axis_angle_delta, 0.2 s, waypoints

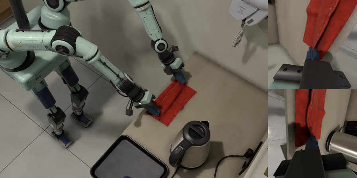R 594 111 770, 63 23 -74, 70 26 67, 2. L 590 329 771, 64 5 -77, -76 -7 -64, 2. Camera 932 -487 2010, -33 43 -84, 78 62 0

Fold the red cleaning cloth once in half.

right position: 0.3 0.0 0.0; rotation: 0.27 0.66 -0.70 0.1; gripper: 0.0
left position: 0.2 0.0 0.0; rotation: -0.18 0.98 0.02 0.1; gripper: 0.0
